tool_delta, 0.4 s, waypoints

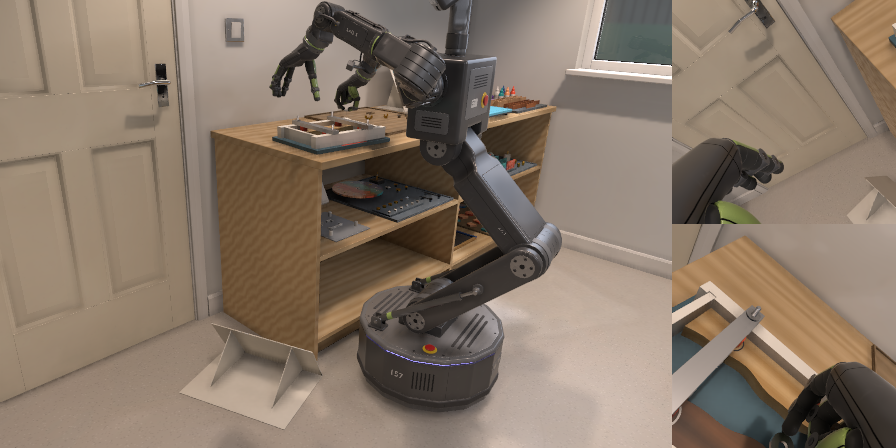R 49 313 1879, 0 100 0, -73 0 69, 8, tips 17 30 107, 18 62 108, 6 45 64, -10 42 57, -22 41 52. L -93 197 1436, 0 100 0, 83 0 -55, 96, tips 15 12 123, 21 -106 124, 4 -106 125, -13 -107 122, -28 -104 102. Base. Camera 1254, 1 37 93, 100 -3 0

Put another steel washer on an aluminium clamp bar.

R586477505499500490492t501503498i501496498m500500500r500499501l500500500 L500500500 B500500500
